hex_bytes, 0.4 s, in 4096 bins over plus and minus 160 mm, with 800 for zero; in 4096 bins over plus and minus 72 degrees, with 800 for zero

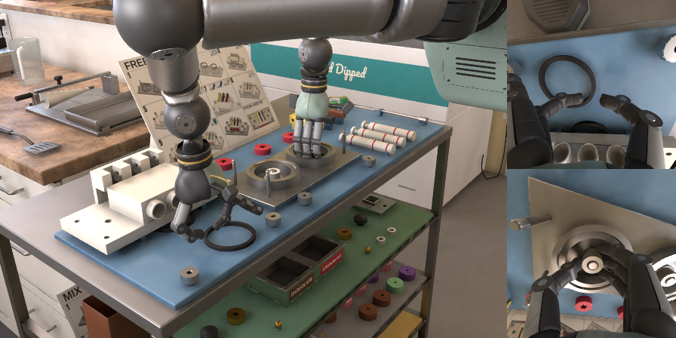R 120 519 1237, -3 100 -3, -36 -4 -93, 27, tips 0 -22 145, 23 19 146, 0 23 147, -23 18 146. L -102 527 877, 8 100 6, -78 10 -62, 21, tips 0 21 129, 23 -101 131, 0 -18 131, -23 -102 130. Base. Camera 566, -2 42 91, 100 4 0

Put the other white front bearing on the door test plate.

8047F780A800800800E708007E27FD80080080080082480B80080080080B80484E800800800D49800800800800800800800800800800800800800800800
